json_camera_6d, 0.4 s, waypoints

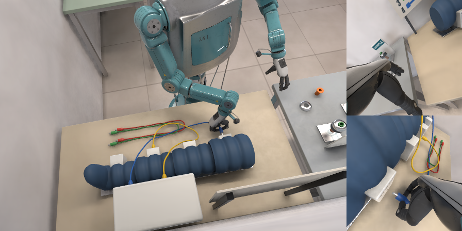R 251 75 1170, 45 53 72, -89 28 35, 5, tips 18 33 106, 19 59 108, 7 45 63. L 527 -182 1159, 7 44 90, -48 -78 42, 96, tips 15 12 123, 21 -106 124, 4 -106 125. Base. Camera 1928, -7 -44 -90
{"right": {"position": [0.251, 0.075, 1.170], "rotation": [0.014, 0.802, -0.597, -0.892, 0.279, 0.355], "gripper": 0.005, "thumb": [0.018, 0.033, 0.106], "index": [0.019, 0.059, 0.108], "middle": [0.007, 0.045, 0.063]}, "left": {"position": [0.527, -0.182, 1.159], "rotation": [-0.877, 0.455, -0.154, -0.475, -0.775, 0.416], "gripper": 0.096, "thumb": [0.015, 0.012, 0.123], "index": [0.021, -0.106, 0.124], "middle": [0.004, -0.106, 0.125]}, "base": [0.000, 0.000, 0.000]}

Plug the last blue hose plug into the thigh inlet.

{"right": {"position": [0.253, 0.082, 1.167], "rotation": [0.012, 0.802, -0.597, -0.892, 0.278, 0.356], "gripper": 0.000, "thumb": [0.020, 0.040, 0.103], "index": [0.019, 0.051, 0.104], "middle": [0.007, 0.045, 0.063]}, "left": {"position": [0.527, -0.182, 1.159], "rotation": [-0.877, 0.454, -0.154, -0.475, -0.776, 0.416], "gripper": 0.096, "thumb": [0.015, 0.012, 0.123], "index": [0.021, -0.106, 0.124], "middle": [0.004, -0.106, 0.125]}, "base": [0.000, 0.000, 0.000]}
